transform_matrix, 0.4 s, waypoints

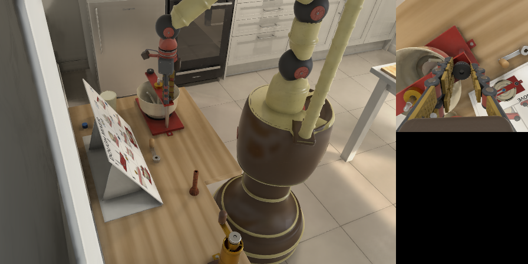R 510 126 170, -1 0 -100, 1 100 0, 28. Base. Camera 344 1164 912, 3 -75 -66, -99 -10 7
matrix: -1.000 0.010 -0.008 0.510 0.010 1.000 0.001 0.126 0.008 0.001 -1.000 0.170; gripper: 0.028
base: 0.000 0.000 0.000

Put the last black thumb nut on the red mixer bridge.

matrix: -0.905 0.425 -0.008 0.510 0.425 0.905 0.003 0.125 0.008 -0.001 -1.000 0.169; gripper: 0.000
